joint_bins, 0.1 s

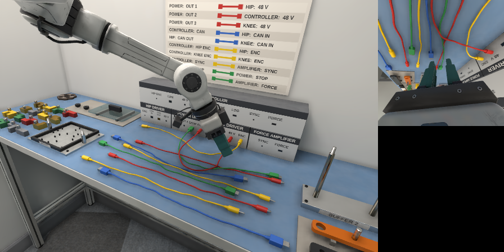R joints -59 84 119 110 -77 -36 8, 739 -64 86, 24 -44 -87, 88 47 0, 27. Torso joints 529. Base. Camera 218 -197 407, 81 39 -44, 46 -89 4

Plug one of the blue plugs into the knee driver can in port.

135 127 130 124 119 129 143 72 128 128 128 128
